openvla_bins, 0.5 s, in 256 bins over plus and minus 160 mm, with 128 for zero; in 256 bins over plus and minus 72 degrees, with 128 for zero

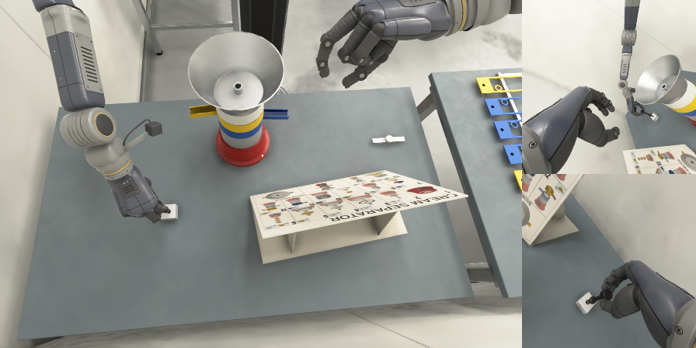R -254 73 673, -2 33 94, 46 84 -28, 16, tips 15 29 124, 24 59 125, 6 61 125, -10 40 59, -21 40 54. L 116 -153 416, -48 59 64, 88 30 38, 30, tips 15 -24 124, 24 -69 125, 6 -70 125, -10 -41 66, -21 -39 60. Base. Camera 791, 2 -33 -94

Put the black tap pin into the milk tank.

136 94 48 128 126 123 2 129 131 127 128 126 128 128 127 128 128 129 126 128 128 127 128 128 128 128 128 128 79 128 128 128 128 128 128 128 128 128 128 128 128 128 128 128 128 128 128
